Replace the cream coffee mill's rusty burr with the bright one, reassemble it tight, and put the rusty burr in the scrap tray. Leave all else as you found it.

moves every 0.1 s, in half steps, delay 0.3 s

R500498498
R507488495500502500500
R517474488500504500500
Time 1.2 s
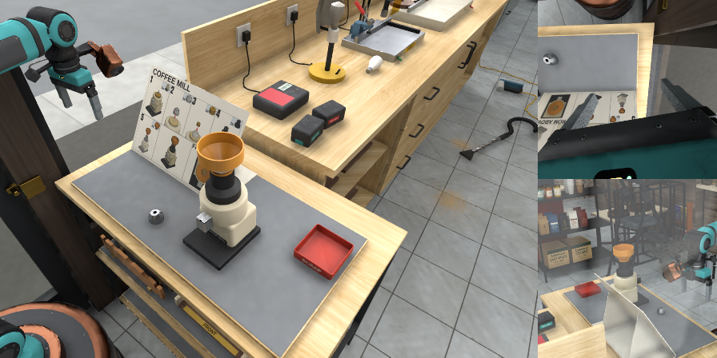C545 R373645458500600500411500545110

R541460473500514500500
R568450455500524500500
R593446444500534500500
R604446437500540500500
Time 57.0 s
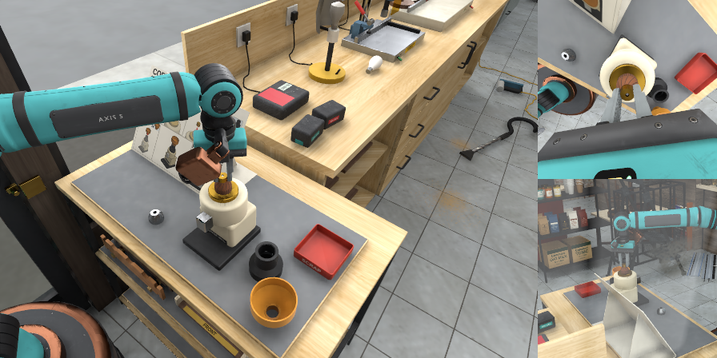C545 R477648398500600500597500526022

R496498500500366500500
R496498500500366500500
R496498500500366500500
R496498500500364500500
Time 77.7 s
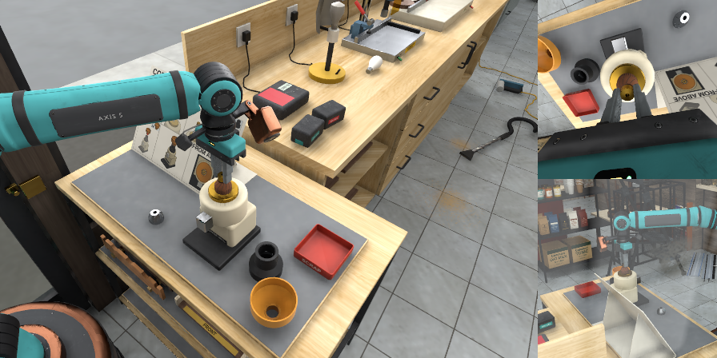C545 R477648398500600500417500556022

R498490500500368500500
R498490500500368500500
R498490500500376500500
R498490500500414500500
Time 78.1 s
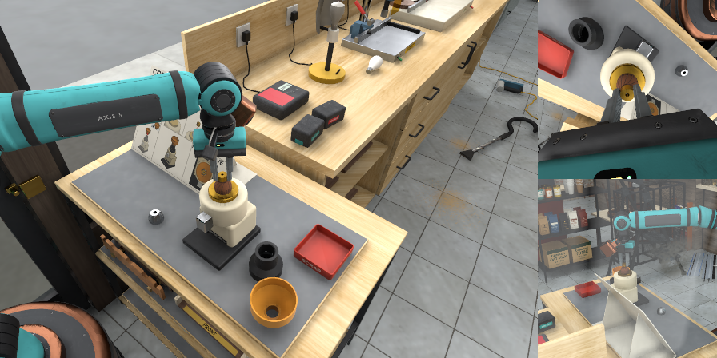C545 R477648398500600500402500478022

R498490498500456500500
hold
hold
hold
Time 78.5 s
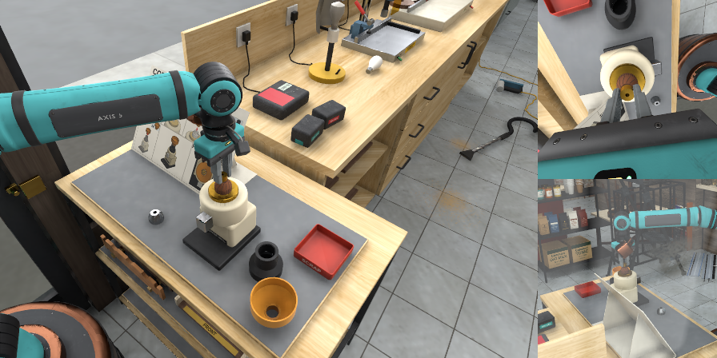C545 R477648398500600500443500418022

R498494500
R498496500
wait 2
R498498498500508500515
R498498498500522500508
R498498498500556500500
R496498500500590500500
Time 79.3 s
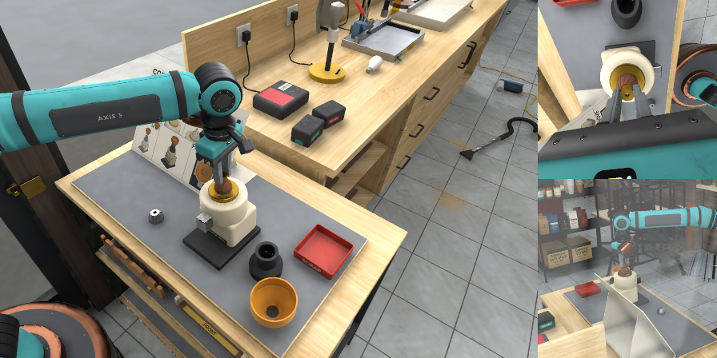C545 R477648398500600500448500415022

R496496500500612500500
R496496500500620500500
R498496500500620498500
R498498500500622498500
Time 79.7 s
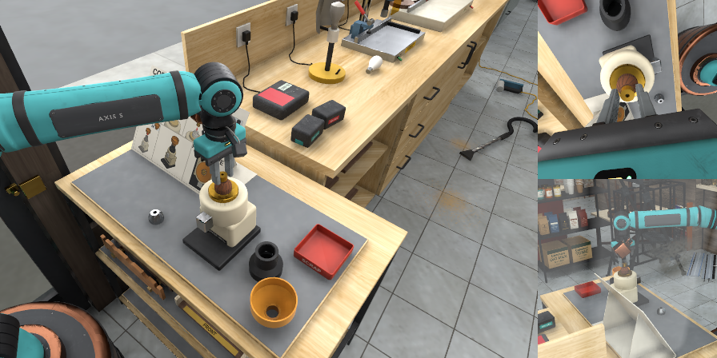C545 R477648398500600500425500433030

R496498500500622498500
R496498500500614500500
R496496498500580500500
hold
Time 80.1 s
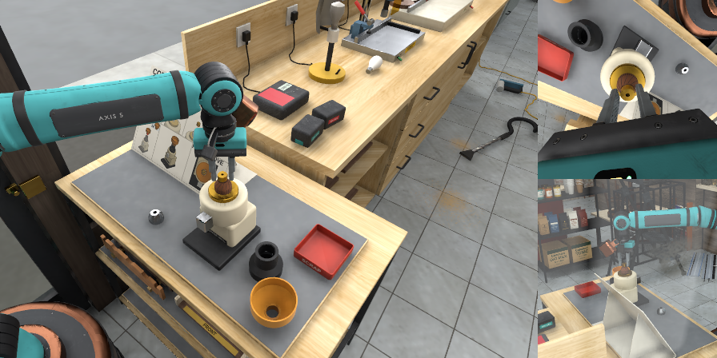C545 R477647398500600500400500501030

hold
R498498500
hold
hold
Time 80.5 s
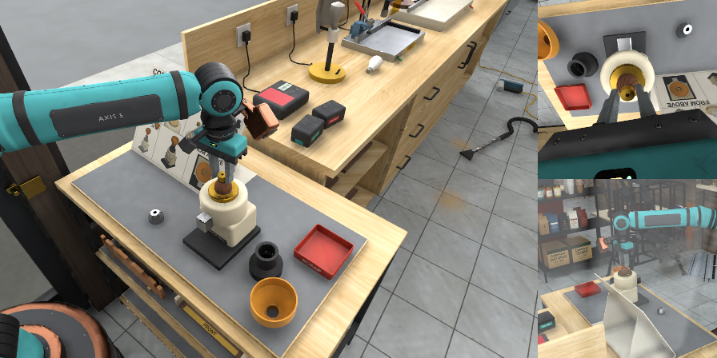C545 R477648398500600500414499551030

hold
R496496500500492500482
R496496500500480500500
R496496500500446500500
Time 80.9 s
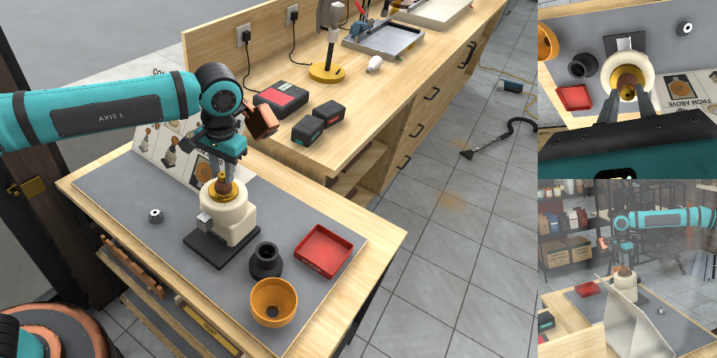C545 R477648398500600500415500553030

R498494500500412500500
R498494498500390500500
R498494498500382500500
R496494498500380500500
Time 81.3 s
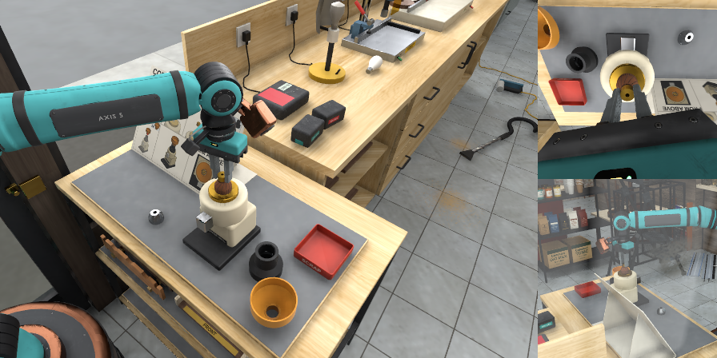C545 R477648398500600500406500535022

R496494500500380500500
R496494500500380500500
R498496500500388500500
R498496500500422502500
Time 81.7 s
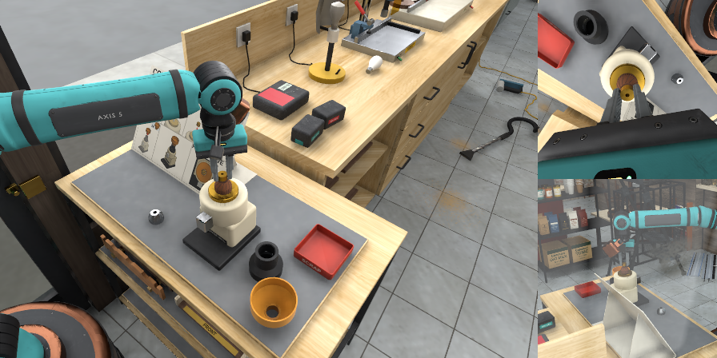C545 R477647398500600500407500464022

hold
hold
R498496498500498500500
hold
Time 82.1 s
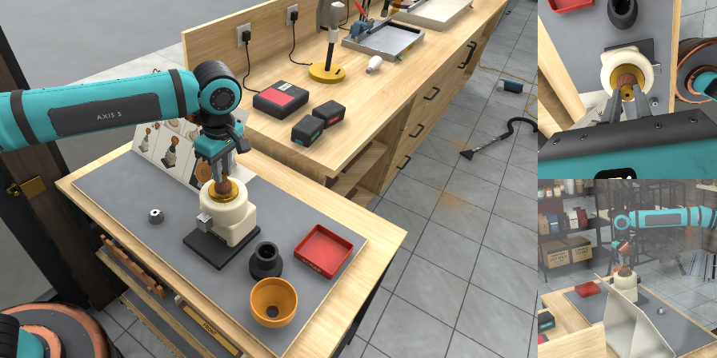C545 R477647398500600500444500417022

hold
R496484500
R494472501
R485470506
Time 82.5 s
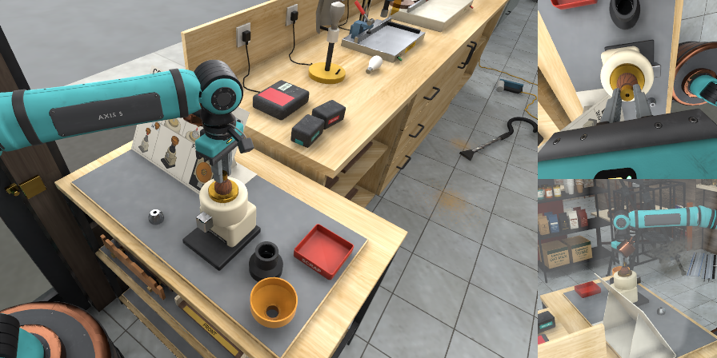C545 R477647398500600500446500416022

R474480513
R453500527500498500500
R433520539
R416540549500496500500
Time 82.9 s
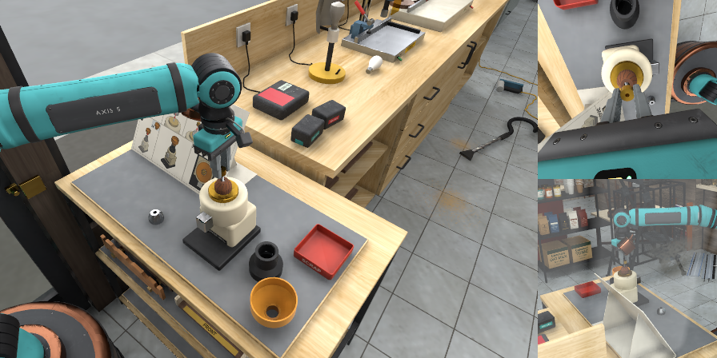C545 R476643398500600500445500416022

R409554552
R409566554502496500500
R413572552502496500500
R418578549502496500500
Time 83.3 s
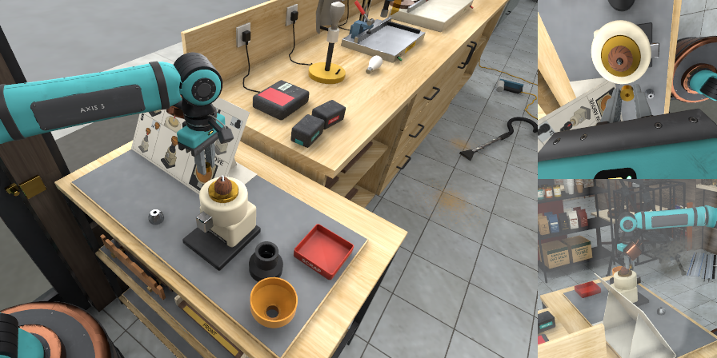C545 R465648405500600499447499415022

R422584545502496500500
R431592540502496500500
R438600535502496500500
R451608527500496500500
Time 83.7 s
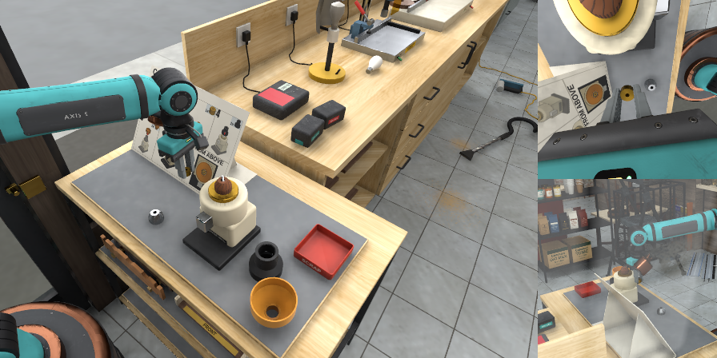C545 R450661415500600499449500414022

R461614520500496500500
R476612513
R485604506502498500500
R492582503502498500500
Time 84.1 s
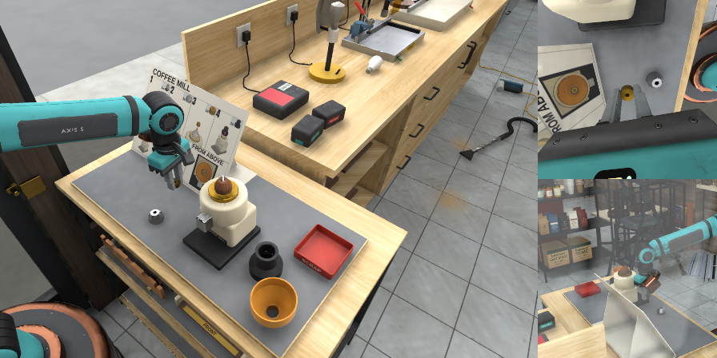C545 R440680421500600500451500413022

R494558499
R496534500
R498520500
R498510500
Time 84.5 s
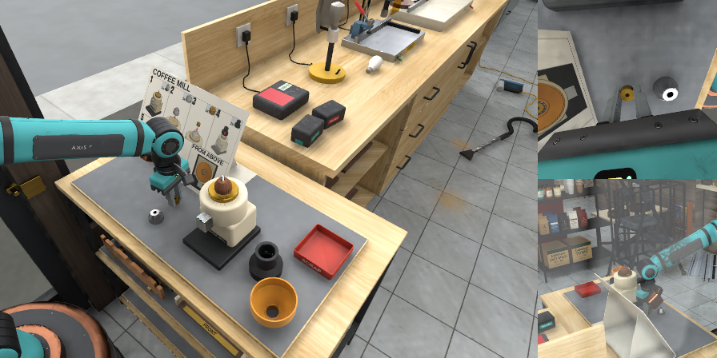C545 R438698422500600500452500412022

hold
hold
R498498500
hold
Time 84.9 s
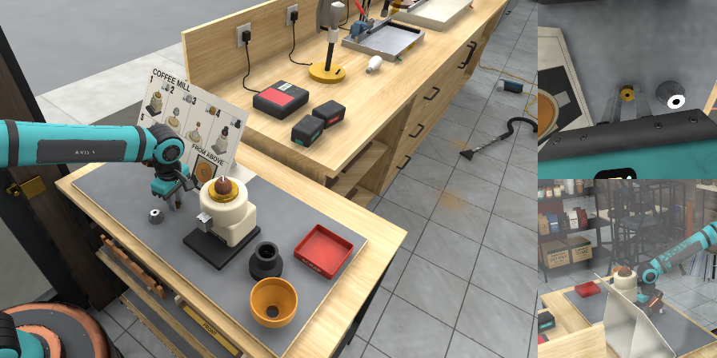C545 R438702422500600500452500412022

hold
hold
R498498500500500500516
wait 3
R498496498
R498484498
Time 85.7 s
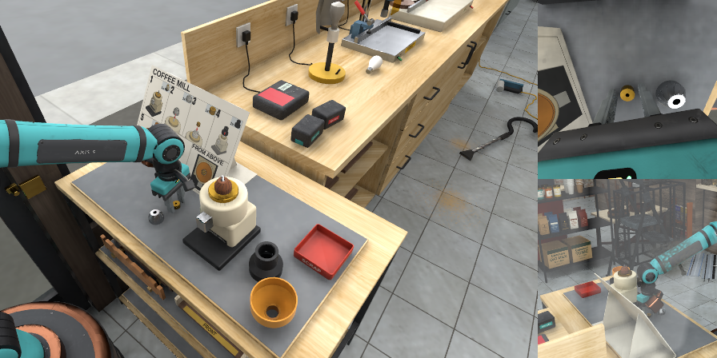C545 R438702422500600500452500412038

R498466498500500500520
R500436498
R502410496
R509390493
R518382486
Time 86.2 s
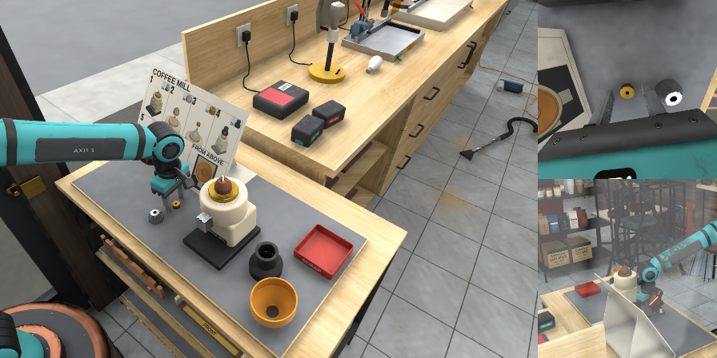C545 R438698422500600500452500412057

R531384479
R544388471
R557396462
R567404457
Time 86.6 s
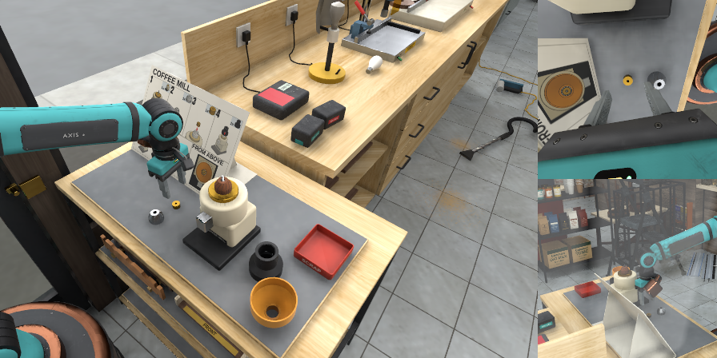C545 R440680421500600500452500412058

R576414450
R583422447
R587428444
R589434442
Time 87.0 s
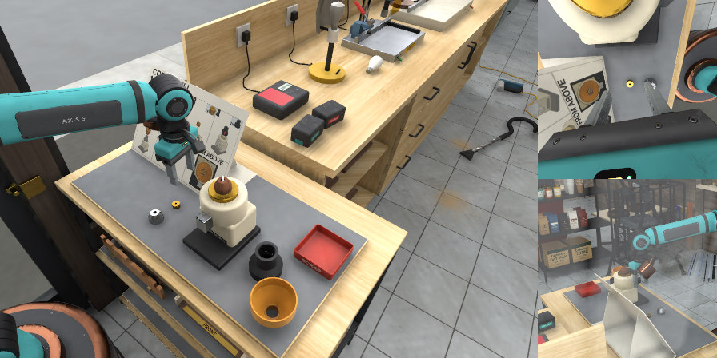C545 R450662414500600501452500412058

R585444445
R576456450
R557470462
R539482472
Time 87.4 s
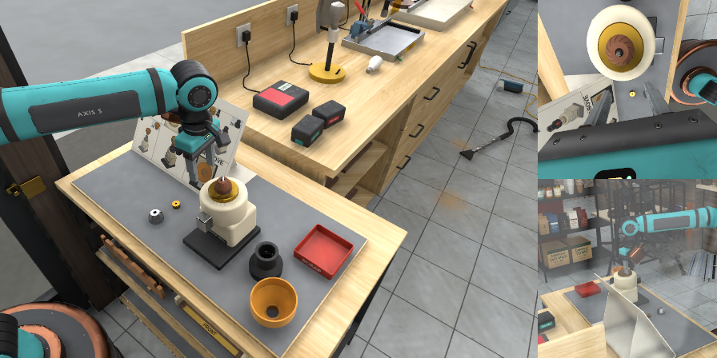C545 R466649405500600501452500412058

R522492482
R511498491
R502502496
hold
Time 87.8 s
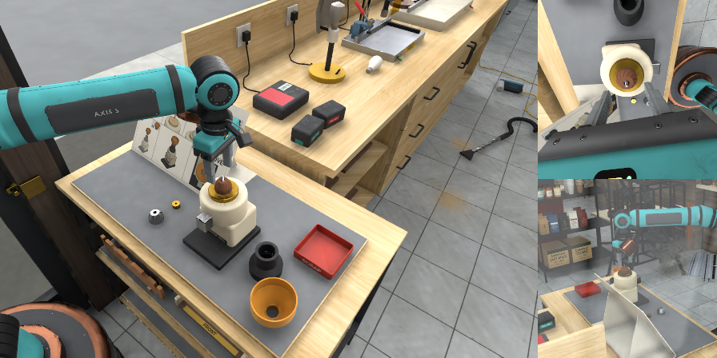C545 R476645398500600500452500412058

hold
hold
R498510498
R498526498
R498542498
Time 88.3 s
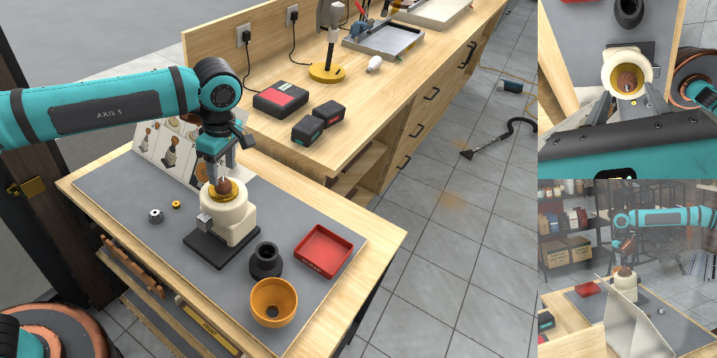C545 R477645398500600500452500412058

R498546500
R496538500
R496528500
R496516500
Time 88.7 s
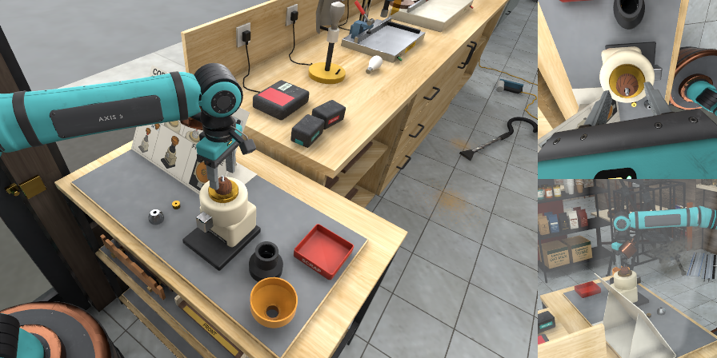C545 R477649398500600500452500412058

R498508500
R498502500
hold
R498498498500500500474
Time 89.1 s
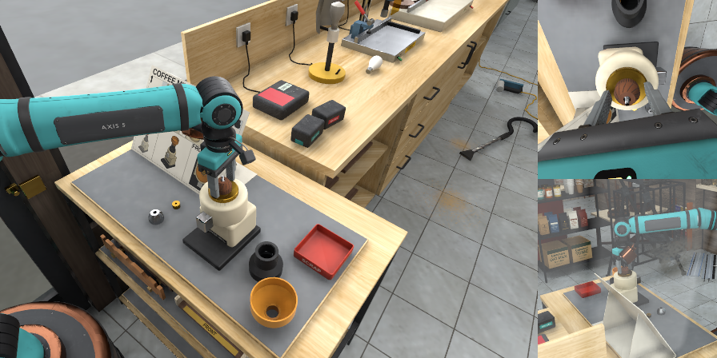C545 R477655398500600500452500412058

hold
hold
hold
hold
